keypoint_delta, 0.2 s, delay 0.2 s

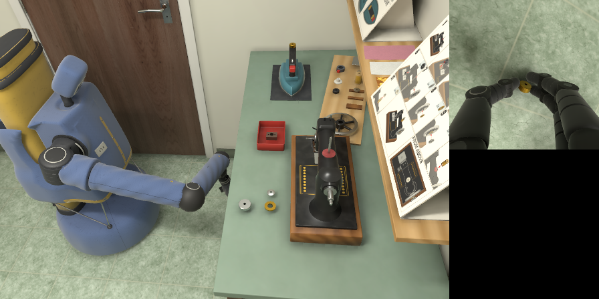R -93 1768 1365, 29 96 -6, 21 -12 -97, 15, tips 0 -20 176, 15 13 176, -15 22 179. Base. Camera 1801, -7 70 71, 100 9 0

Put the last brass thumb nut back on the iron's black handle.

R467514503565472481557472509t500512496i500497499m500483494 B500500500
